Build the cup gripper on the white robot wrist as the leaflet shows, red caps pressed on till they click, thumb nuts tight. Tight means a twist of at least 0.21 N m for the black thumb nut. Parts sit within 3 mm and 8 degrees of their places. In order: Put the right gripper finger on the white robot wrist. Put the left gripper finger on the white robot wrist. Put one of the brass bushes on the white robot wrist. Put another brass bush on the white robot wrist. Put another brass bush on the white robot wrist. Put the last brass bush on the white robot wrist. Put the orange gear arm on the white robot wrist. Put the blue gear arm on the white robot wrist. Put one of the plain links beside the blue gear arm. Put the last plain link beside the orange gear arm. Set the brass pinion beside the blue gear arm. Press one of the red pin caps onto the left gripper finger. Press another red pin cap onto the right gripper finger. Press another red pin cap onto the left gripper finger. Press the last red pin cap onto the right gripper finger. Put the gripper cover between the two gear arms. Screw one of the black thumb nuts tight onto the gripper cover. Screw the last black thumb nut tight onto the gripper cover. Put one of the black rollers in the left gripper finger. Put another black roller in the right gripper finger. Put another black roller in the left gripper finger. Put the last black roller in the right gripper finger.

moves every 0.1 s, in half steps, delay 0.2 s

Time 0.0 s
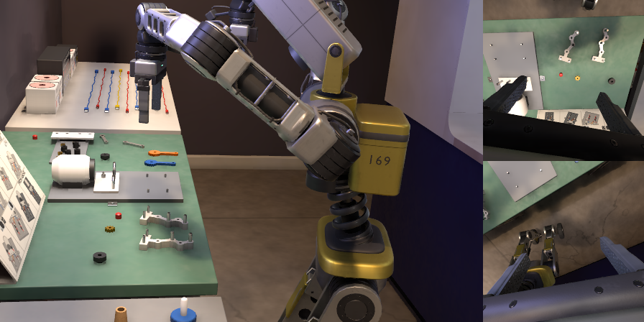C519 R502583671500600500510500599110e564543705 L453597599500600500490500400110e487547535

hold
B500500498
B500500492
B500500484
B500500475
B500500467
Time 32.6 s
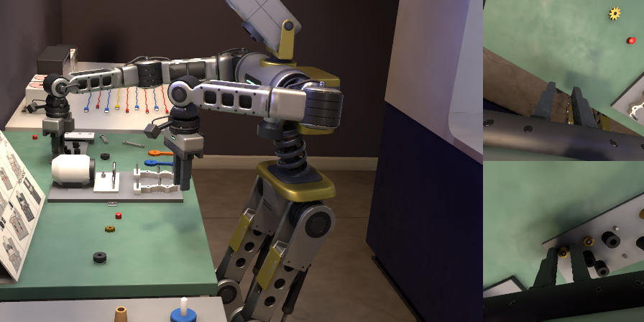C519 R375660690500600500510500600020e434601732 L474632581500600500452500588026e544576562

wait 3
R500494500
R500482500
R500468500
R500458500
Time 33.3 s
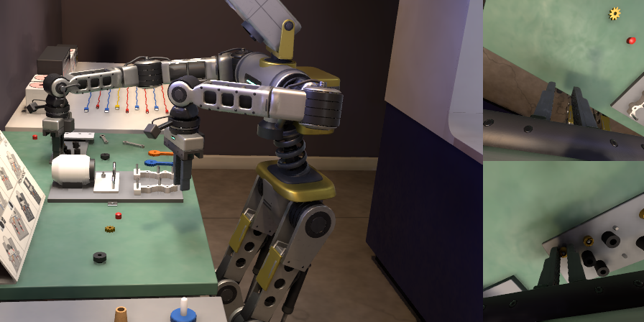C519 R375659690500600500510500600012e434600732 L474632581500600500452500588026e544576562

R505444495
R513424486
R528422467
R549434444
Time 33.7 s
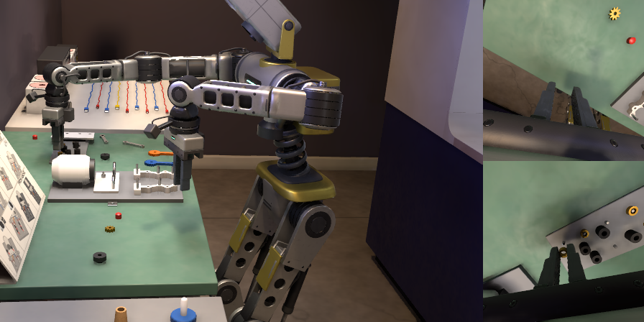C519 R376650690500600500510500600012e434596733 L474632581500600500452500588026e544576562

R566454427
R572474417
R575490414
R577498412
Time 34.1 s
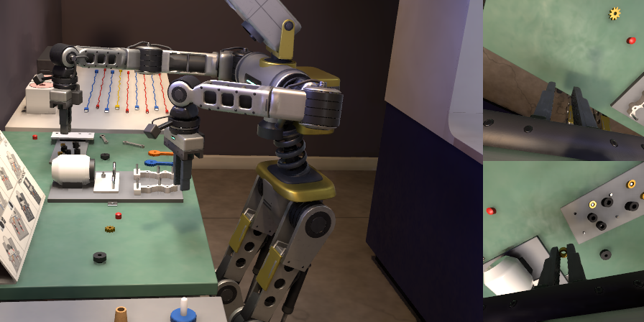C519 R386635678500600500510500600012e434590732 L474632581500600500452500588026e544576562

R576500414
R576502414
R575502414
R575504414
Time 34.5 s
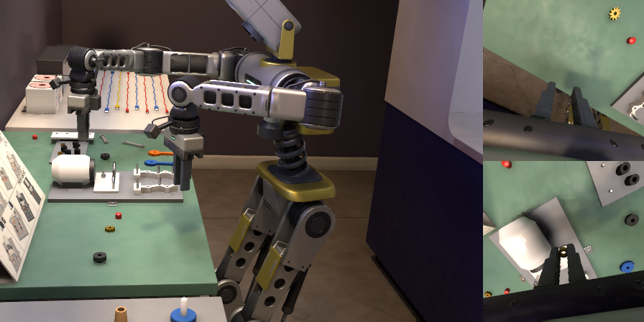C519 R403634659500600500510500599012e435590723 L474632581500600500452500588026e544576562

R570514419
R561532430
R546544449
R523548472
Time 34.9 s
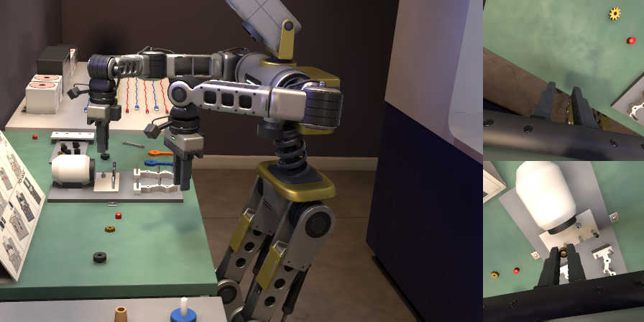C519 R419636640500600500510500599012e440590709 L474632581500600500452500588026e544576562

R508538489 L500500500
R502518498
R500502500500500500500
R500500500
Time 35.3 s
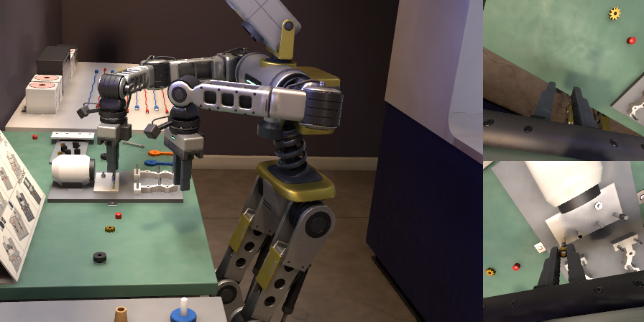C519 R426645633500600500510500599012e443595703 L474632581500600500452500588026e544576562

hold
R500504500
R500510502
R500514502
